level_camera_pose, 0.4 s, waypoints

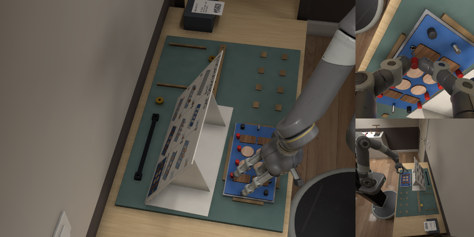R 218 1402 897, -12 98 16, -94 -6 -32, 8, tips 0 -17 176, 30 98 176, 0 14 178, -30 98 175. Base. Camera 1487, -3 78 62, 100 4 0
R554850474488598516406494468008t500500500i500500500m500500500r500500500 B500500500

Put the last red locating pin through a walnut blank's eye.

R554854474488598516406494468000t500508497m500488495
